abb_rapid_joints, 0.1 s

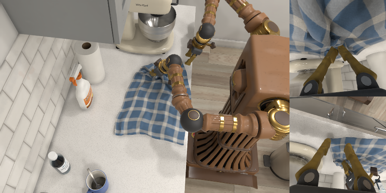R joints 112 47 78 134 89 82 -94, 377 -162 66, 25 0 -97, 0 100 0, 41. L joints 90 10 88 88 -115 -66 51, 550 -76 24, 45 -28 -85, 53 85 0, 1. Torso joints 359. Camera 487 723 1118, 7 -51 -86, -99 -14 0
T_ROB_R: MoveAbsJ [112.3,46.8,77.9,133.5,88.6,81.5,-93.8], vmax, fine, tool0;
T_ROB_R: g_MoveTo 40.6;
T_ROB_L: MoveAbsJ [90.2,10.2,88.2,87.6,-115.1,-66.4,51.0], vmax, fine, tool0;
T_ROB_L: g_MoveTo 1.4;
Set_torso [358.8];

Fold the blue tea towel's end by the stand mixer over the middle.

T_ROB_L: MoveAbsJ [90.0,10.5,87.8,88.2,-114.8,-66.7,51.3], vmax, fine, tool0;
T_ROB_L: g_MoveTo 0.0;
